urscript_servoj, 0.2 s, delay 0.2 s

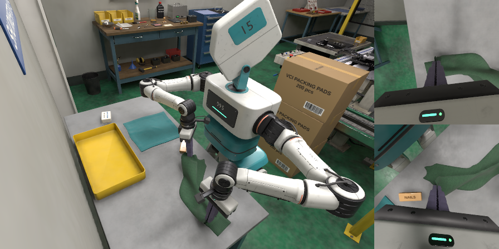R joints 86 22 -82 125 -87 90 -30, 281 -12 898, -6 12 -99, 73 68 4, 2. L joints 113 69 -112 121 -84 82 59, 391 297 896, 5 -4 -100, 15 -99 5, 3. Torso joints 305. Base. Camera 702 557 1636, -44 -65 -62, -85 53 6
servoj([1.5060, 0.3806, -1.4237, 2.1871, -1.5218, 1.5706, -0.5184]) # right
rq_move(250) # right
servoj([1.9716, 1.2045, -1.9465, 2.1082, -1.4628, 1.4388, 1.0225]) # left
rq_move(250) # left
set_torso([0.305])
set_base([0.000, 0.000, 0.0000])

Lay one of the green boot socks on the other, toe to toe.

servoj([1.4468, 0.3209, -1.5045, 2.2546, -1.6337, 1.5264, -0.3988]) # right
rq_move(255) # right
servoj([1.9205, 1.3206, -1.9838, 2.2222, -1.5607, 1.4017, 1.0344]) # left
rq_move(255) # left
set_base([0.000, 0.000, 0.0002])
